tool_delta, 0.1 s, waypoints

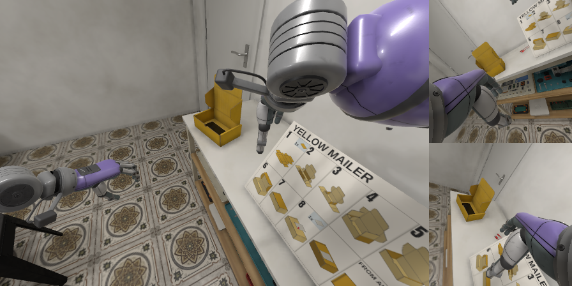R 112 228 296, 2 100 7, 32 -7 95, 87, tips 15 -4 124, 21 98 126, 4 98 125, -13 98 121. L -267 424 277, 16 97 20, -61 26 -75, 56, tips 15 -12 125, 21 -82 125, 4 -83 126, -13 -82 122. Base. Camera 1314, 0 66 75, 100 0 0

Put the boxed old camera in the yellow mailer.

R430506499501499511479t500512500i500488500m500488500r500488500 L500500500500500500501t500499500i500500500m500500500r500500500 B499500500
